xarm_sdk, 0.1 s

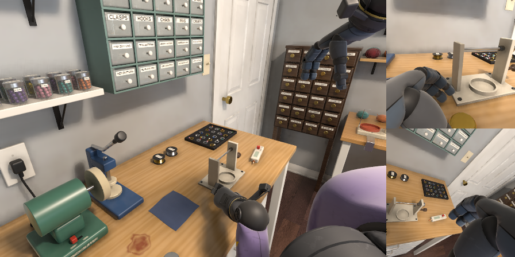R 408 68 1284, 0 0 -100, 100 0 0, 83, tips 17 -11 104, 26 92 107, 7 92 107. L 497 216 896, 56 -42 -71, -69 -71 -12, 65, tips 17 0 106, 26 -81 107, 7 -81 107. Camera -20 408 1377, 90 -12 -41, -14 -99 0
right.set_servo_cartesian([408.4, 68.1, 1284.2, -179.9, 0.1, 90.0])
right.set_gripper_position(850)
right.move_thumb(16.7, -10.7, 104.2)
right.move_index(26.3, 91.7, 106.6)
right.move_middle(7.2, 91.7, 106.6)
left.set_servo_cartesian([497.3, 216.1, 895.9, -170.4, -43.7, -50.7])
left.set_gripper_position(673)
left.move_thumb(16.8, 0.5, 105.5)
left.move_index(26.3, -80.5, 106.8)
left.move_middle(7.2, -80.5, 106.8)

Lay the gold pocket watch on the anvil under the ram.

right.set_servo_cartesian([408.1, 68.1, 1284.1, -179.9, 0.0, 90.0])
left.set_servo_cartesian([506.4, 206.8, 884.5, -170.5, -43.7, -49.1])
left.set_gripper_position(672)
left.move_thumb(17.0, 0.3, 105.8)
left.move_index(26.3, -80.7, 106.8)
left.move_middle(7.2, -80.7, 106.8)
